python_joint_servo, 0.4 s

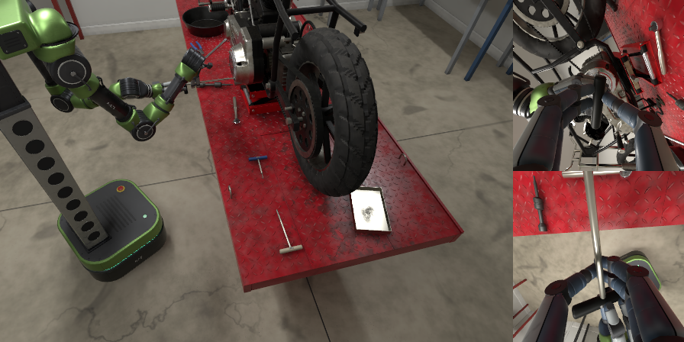R joints 8 20 114 51 -100 137, 577 -173 968, 13 22 -97, -48 -84 -26, 0, tips 0 -4 144, 12 3 146, -12 2 146. L joints -54 2 111 -43 -73 4, 520 -160 967, 87 -49 0, 29 51 -81, 10, tips 0 13 144, 12 -13 146, -12 -13 146. Torso joints 558. Base. Camera -165 -1317 1906, 47 46 -76, 72 -70 2
right.servo_j([0.141, 0.342, 1.983, 0.882, -1.741, 2.384])
right.gripper.move(0.000)
right.move_thumb(0.000, -0.004, 0.144)
right.move_index(0.012, 0.003, 0.146)
right.move_middle(-0.012, 0.002, 0.146)
left.servo_j([-0.938, 0.032, 1.943, -0.756, -1.272, 0.076])
left.gripper.move(0.010)
left.move_thumb(0.000, 0.013, 0.144)
left.move_index(0.012, -0.013, 0.146)
left.move_middle(-0.012, -0.013, 0.146)
torso.move(0.558)
base.move(0.000, 0.000, 0.000)

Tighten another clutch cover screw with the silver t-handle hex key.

right.servo_j([0.142, 0.342, 1.982, 0.883, -1.741, 2.384])
right.move_thumb(0.000, 0.006, 0.140)
right.move_index(0.012, -0.005, 0.142)
right.move_middle(-0.012, -0.006, 0.142)
left.servo_j([-0.940, 0.039, 1.930, -0.787, -1.273, 0.058])
left.gripper.move(0.000)
left.move_thumb(0.000, -0.003, 0.136)
left.move_index(0.012, 0.002, 0.140)
left.move_middle(-0.012, 0.001, 0.140)
